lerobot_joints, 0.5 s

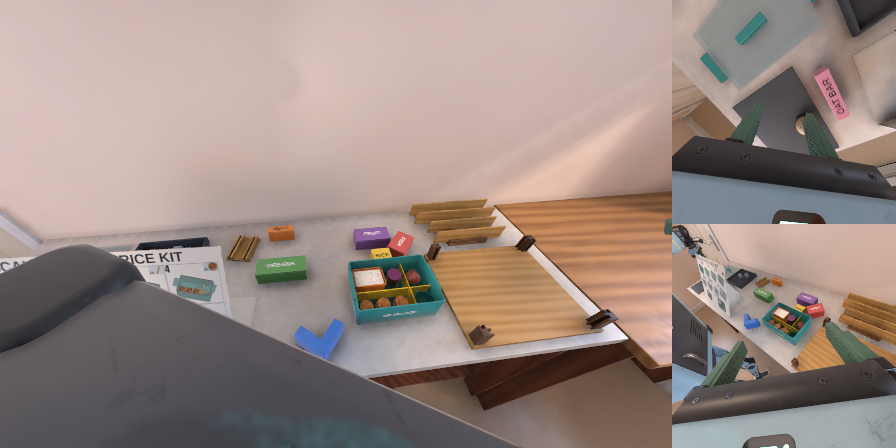R joints 47 72 -11 111 -53 76 -40, 391 -295 1245, 23 83 -50, 97 -26 1, 110. L joints 128 113 -103 55 -109 89 -77, 75 866 1014, 4 11 -99, -34 -93 -12, 56. Torso joints 515. Base. Camera 93 30 1445, 68 26 -68, 36 -93 0
{"right_j1.pos": 46.9, "right_j2.pos": 71.9, "right_j3.pos": -11.4, "right_j4.pos": 111.4, "right_j5.pos": -53.5, "right_j6.pos": 75.8, "right_j7.pos": -39.9, "right_grip.pos": 100, "left_j1.pos": 128.4, "left_j2.pos": 112.6, "left_j3.pos": -103.3, "left_j4.pos": 55.2, "left_j5.pos": -109.4, "left_j6.pos": 89.0, "left_j7.pos": -77.0, "left_grip.pos": 51, "t1.pos": 515.0, "forward.pos": 0.0, "left.pos": 0.0, "turn_left.pos": 0.0}

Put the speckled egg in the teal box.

{"right_j1.pos": 46.9, "right_j2.pos": 71.8, "right_j3.pos": -11.6, "right_j4.pos": 111.3, "right_j5.pos": -53.6, "right_j6.pos": 75.9, "right_j7.pos": -39.9, "right_grip.pos": 100, "left_j1.pos": 127.6, "left_j2.pos": 122.0, "left_j3.pos": -105.7, "left_j4.pos": 55.7, "left_j5.pos": -108.0, "left_j6.pos": 89.4, "left_j7.pos": -81.0, "left_grip.pos": 51, "t1.pos": 515.2, "forward.pos": 0.0, "left.pos": -0.1, "turn_left.pos": 0.0}
